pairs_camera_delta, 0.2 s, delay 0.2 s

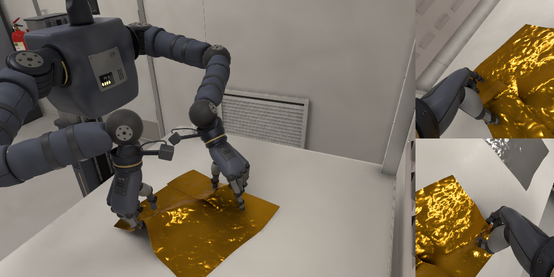R -137 175 692, 29 56 78, -39 81 -44, 15, tips 15 26 123, 16 68 124, 6 44 72, -10 40 65, -21 39 58. L 55 148 778, 8 87 48, -59 -34 73, 67, tips 15 12 123, 15 -96 126, 6 -44 74, -10 -40 66, -21 -39 60. Camera 1381, -8 -87 -49

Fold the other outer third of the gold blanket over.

R: position x=-20 y=-8 z=+12 rotation rx=+0.1 ry=-0.1 rz=+0.0 grip=+4 thumb thumb_x=+0 thumb_y=-1 thumb_z=+1 index index_x=-1 index_y=+0 index_z=+1 middle middle_x=+0 middle_y=+0 middle_z=+2 ring ring_x=+0 ring_y=+0 ring_z=+2 little little_x=+0 little_y=+0 little_z=+1 | L: position x=+0 y=+1 z=+0 rotation rx=+0.1 ry=-0.1 rz=+0.1 grip=+1 thumb thumb_x=+0 thumb_y=+0 thumb_z=+0 index index_x=+1 index_y=-1 index_z=+0 middle middle_x=-1 middle_y=+0 middle_z=+0 ring ring_x=+0 ring_y=+0 ring_z=+0 little little_x=+0 little_y=+0 little_z=+0
